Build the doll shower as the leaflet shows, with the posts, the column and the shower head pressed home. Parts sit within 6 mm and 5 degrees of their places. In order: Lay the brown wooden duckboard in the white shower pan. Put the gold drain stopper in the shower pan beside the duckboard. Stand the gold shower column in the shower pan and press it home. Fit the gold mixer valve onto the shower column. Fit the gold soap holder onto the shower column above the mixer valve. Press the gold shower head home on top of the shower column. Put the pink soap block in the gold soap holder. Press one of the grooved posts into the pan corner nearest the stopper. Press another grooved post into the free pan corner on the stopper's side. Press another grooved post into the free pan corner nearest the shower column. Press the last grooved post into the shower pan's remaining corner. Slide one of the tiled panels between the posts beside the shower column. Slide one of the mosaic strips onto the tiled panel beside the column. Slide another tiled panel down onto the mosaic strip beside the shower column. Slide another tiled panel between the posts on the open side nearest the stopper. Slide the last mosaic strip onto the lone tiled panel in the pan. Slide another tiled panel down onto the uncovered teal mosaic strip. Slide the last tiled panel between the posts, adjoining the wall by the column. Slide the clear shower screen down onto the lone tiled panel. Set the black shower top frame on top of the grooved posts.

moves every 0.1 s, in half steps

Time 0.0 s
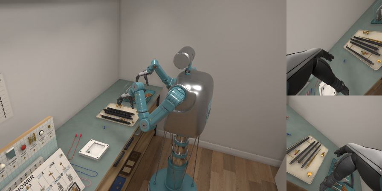C527 R509698695500600500410500543096t515488623i521606624m504606625e580701701 L479711609500600500590500457096t515512623i521394624m504394625e522717557

hold
E510498
E534491
E568483
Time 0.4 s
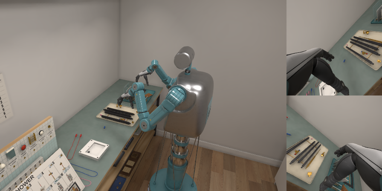C527 R509698695500600500410500543096t515488623i521606624m504606625e580701701 L479711609500600500590500457096t515512623i521394624m504394625e522717557

E599475
E619470
E622469
E609473
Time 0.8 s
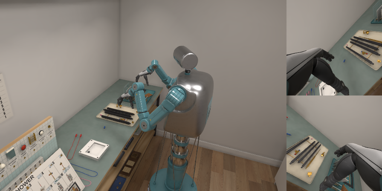C527 R509698695500600500410500543096t515488623i521606624m504606625e580701701 L479711609500600500590500457096t515512623i521394624m504394625e522717557

E580480
hold
hold
hold
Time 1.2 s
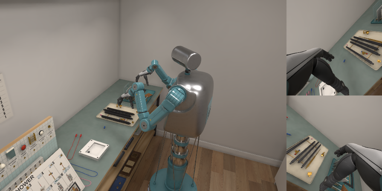C527 R509698695500600500410500543096t515488623i521606624m504606625e580701701 L479711609500600500590500457096t515512623i521394624m504394625e522717557

hold
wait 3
E496500
E479502
E451505
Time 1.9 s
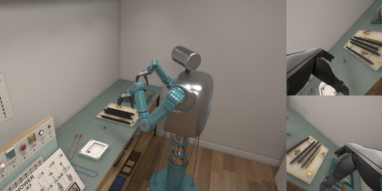C527 R509698695500600500410500543096t515488623i521606624m504606625e580701701 L479711609500600500590500457096t515512623i521394624m504394625e522717557

E419509
E389512
E367514
E353516
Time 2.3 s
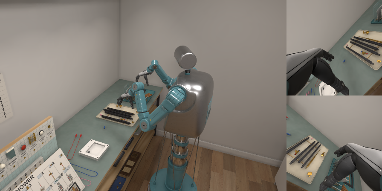C527 R509698695500600500410500543096t515488623i521606624m504606625e580701701 L479711609500600500590500457096t515512623i521394624m504394625e522717557

E351516
E359515
E377513
E404510
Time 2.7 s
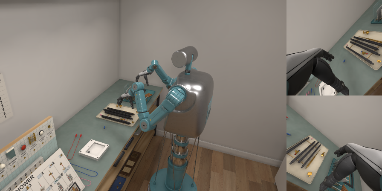C527 R509698695500600500410500543096t515488623i521606624m504606625e580701701 L479711609500600500590500457096t515512623i521394624m504394625e522717557

E438507
hold
hold
hold
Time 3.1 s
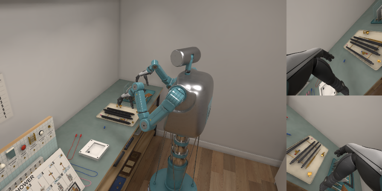C527 R509698695500600500410500543096t515488623i521606624m504606625e580701701 L479711609500600500590500457096t515512623i521394624m504394625e522717557

hold
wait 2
R502500501 Lm500501500
R505502507 L499500494504498498500t500499500i500501500
R510502516500502500500t500501500i500499500e519494518 L500502487510498498500t500498501i500502501m500503500e501506477
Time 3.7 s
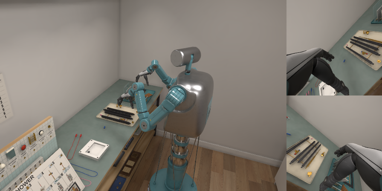C527 R509698695500600500410500543096t515488623i521606624m504606625e581701701 L479711609500600500590500457096t515512623i521394624m504394625e522717557

R520504527500504500500e534486531 L503504477515496497500t500495501i500503501e502510457
R526506537500506500500t501500500e546482538 L504504467522494495500t500495501i500505501e509512445
R535508549500508500500t500500501m500499500e562476544 L505506460528492492500t500496501i500503501e522516435
R541510560500508500500i500499500m500498500e571478540 L506508455533492491500t500491502i500506501m500503500e535520430
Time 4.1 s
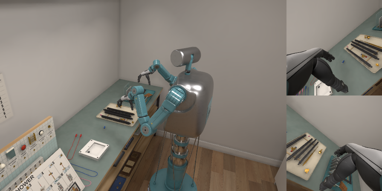C527 R515700703500600500412500547096t515488623i521604624m504606625e590697709 L479712603504599517592503462093t515507624i521400626m504397625e524720546

R545510565500510500500 L507508451533492491500t500497500i500502500m500502500
R545508568500510500500t500502501i500499501m500498500 L505508450533492491500t500496500i500504500m500507500
R545510568500510500500 L504508451533492491500i500502499m500505500
R543512567500510500500i500499501m500498500 L504510451536490491500t500497499i500505499m500507500
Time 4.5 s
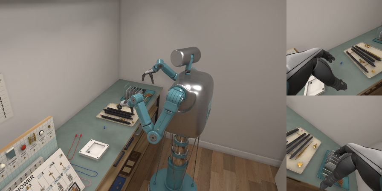C527 R524702717500600500415500553096t515490624i521604625m504604625e604695714 L481713593508591541595506468083t515501625i521404626m504402625e536725534

R543510567500510500500 L505510450536490491500t500497500m500505500e568510452
R543510567500510500500t500501500i500498500m500498500 L505510450533490491500t500494500i500506500m500507500e566504443
R543510567500510500500t500505501i500497501 L504510451533492491500i500506500m500506500
R546510567501510498500t500502500i500500499m500498500 L504512451533492491500t500493500i500506500m500507500
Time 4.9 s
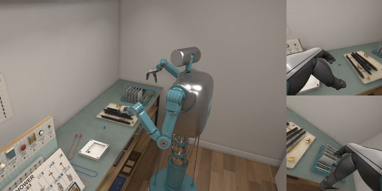C527 R533704731500600499419500559093t516492624i521600626m504602625e616693716 L482714583511576564597507476071t516496625i521411625m504410625e551727525

R546512567501510498500t500504501 L505512453533490491500t500491500i500505500m500505500e565496471
R545512568500510500500t500499500i500502499 L505512453533490491500t500490500i500506500m500507500e562490460
R545510565500510500500t500502500i500504499m500499500 L505510453533492491500t500491500i500506500e558486458
R545512565500510500500t500506501i500501500m500498500 L505512453536492491500t500496500i500507500m500507500e556484466
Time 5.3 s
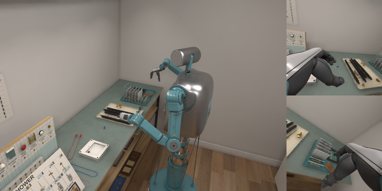C527 R543706746500600499423501564090t515494625i521598627m504601625e625691715 L483716574510558581599505484054t516486625i521418625m504417625e564725518

R545512565501510498500t500500499i500501499m500499500 L505512453536490491500t500498500i500505500
R543512561501510498500t500504501m500497500 L507510454533490491500t500497500i500505500m500507500e546490486
R536510553502508501500t500497499i500503499m500499500 L506508461529492493500i500505500e536486478
R530508545502506501500t499500500i500501500 L505508465526494493500t500496500i500505500m500505500e529484477
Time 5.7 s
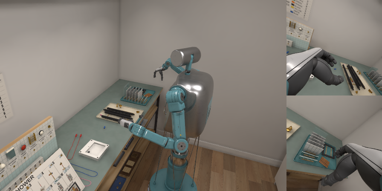C527 R552709759500600499428500569086t516498625i521599626m504598625e630690715 L484717565507536593600502491044t516483625i521424625m504424625e574722513

R522504533501504498500t500497499i500499500 L503508474519494495500t500496500i500505500m500505500
R513504521501504498500 L503506484511496496500t500496500i500504500m500505500
R507502511 Lt500495500i500503500
Rt500499500 L498502499501500498500t500492498i500505499m500503499
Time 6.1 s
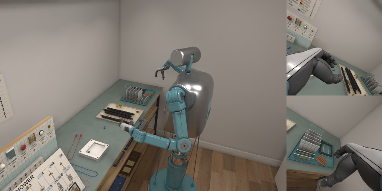C527 R555710764500600500430500571088t515495624i521598626m504598625e631690715 L485718561505526596600500494034t516479625i521429625m504430625e577721513

Lt500498500i500501500m500501500
L500500500
B501499500
B505493503
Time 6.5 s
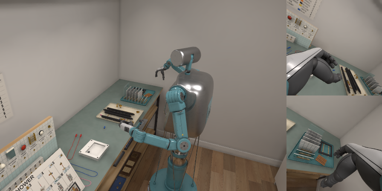C527 R555710764500600500430500571088t515495624i521598626m504598625e631690715 L484718561505526596600500494031t515476625i521431625m504430625e577721513

B513482509
B523470515
B530462519
B533458521
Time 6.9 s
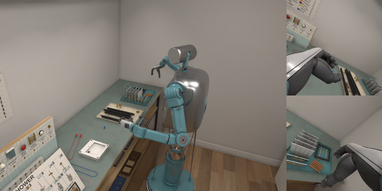C527 R545710777500600500427500568088t515495624i521598626m504598625e623690731 L483718571501526597600500499031t515477625i521430625m504430625e577721527

B533458521
B529462519
B522471515
B513483509
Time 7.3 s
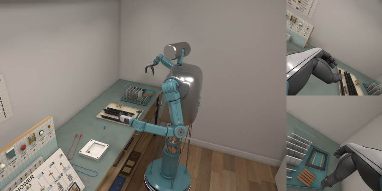C527 R528710796500600499423501564088t515495624i521598626m504598625e610690753 L479718587495526596600500505031t515477625i521430625m504430625e576721546

hold
hold
hold
hold
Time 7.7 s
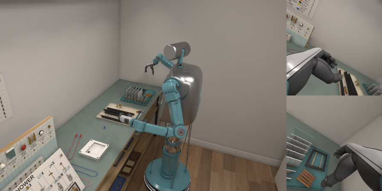C527 R528709795500600500423500563088t515495624i521598626m504598625e609690754 L479718586495526597600500505031t515477625i521430625m504430625e576721548

hold
hold
hold
R500502500 L500502500
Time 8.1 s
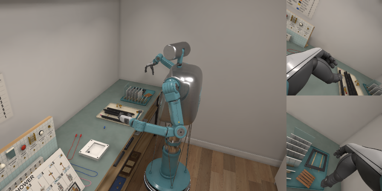C527 R528710795500600500423500563088t515495624i521598626m504598625e609690754 L479718586495526597600500505031t515477625i521430625m504430625e576721548

R499510501e500510500 L500510500e501504493
R500524500e499524501 L500522500e502514487
R500536500e499538501 L500534500e502526484
R500546500e497546500 L499546501e503534489
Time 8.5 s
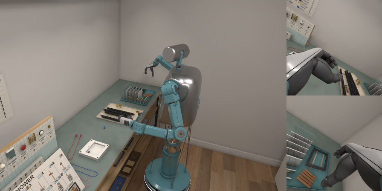C527 R528714795500600500423500563088t515495624i521598626m504598625e608694754 L479722586495526596600500505031t515477625i521430625m504430625e576724546

R499554501e497552497 L499556501e501536493
R500554500e497550497 L500554500e501536496
R500546500e497546500 L500546500e501536496
R500542500e496544501 L500542500e501536496
